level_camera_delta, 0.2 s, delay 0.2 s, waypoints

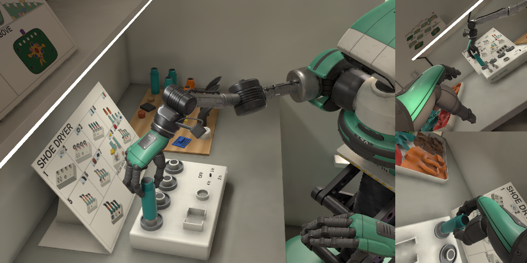R -114 634 740, 0 100 -2, -81 -1 -58, 28, tips 14 25 124, 24 68 125, 6 68 125, -10 43 56, -22 42 51. L 259 614 542, -59 79 18, 75 62 -23, 96, tips 15 12 123, 21 -106 124, 4 -106 125, -13 -107 122, -28 -104 102. Base. Camera 806, 0 54 84, 100 -1 0

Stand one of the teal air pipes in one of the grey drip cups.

R504503500501500502485t502524493i498486496m500488495r500500500l500500500 L500499501 B500500500
